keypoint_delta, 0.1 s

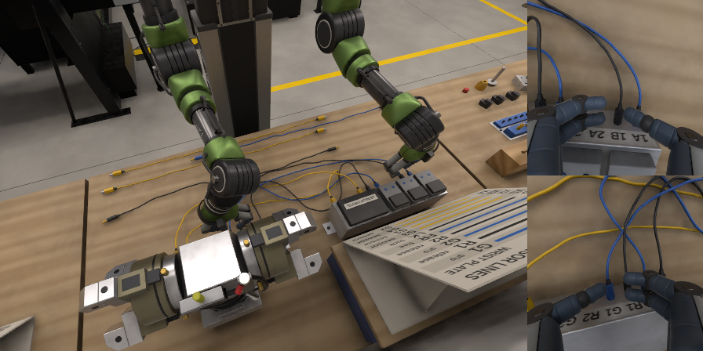R -92 632 254, 15 99 7, 94 -16 31, 20, tips 0 -19 129, 12 18 131, -12 19 131. L 409 632 434, 0 100 5, 93 -2 38, 20, tips 0 19 129, 12 -19 131, -12 -19 131. Base. Camera 691, -1 84 55, 100 1 0

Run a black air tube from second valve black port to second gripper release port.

R444489516500500498512498482t500499500i500501500m500501500 L477489522490501506491498485t500500500i500499500m500499500 B500500500
